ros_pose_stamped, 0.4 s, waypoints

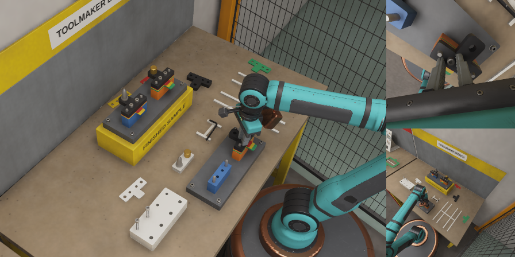R 330 38 104, 0 0 -100, 67 -74 0, 20. Camera 147 1043 1292, 22 -62 -76, -91 -41 7
pose: {position: {x: 0.3295, y: 0.0380, z: 0.1044}, orientation: {x: 0.933, y: 0.360, z: 0.000, w: 0.001}}
gripper: {position: 0.0201}

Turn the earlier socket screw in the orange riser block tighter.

pose: {position: {x: 0.3295, y: 0.0357, z: 0.1174}, orientation: {x: 0.890, y: 0.455, z: 0.000, w: 0.001}}
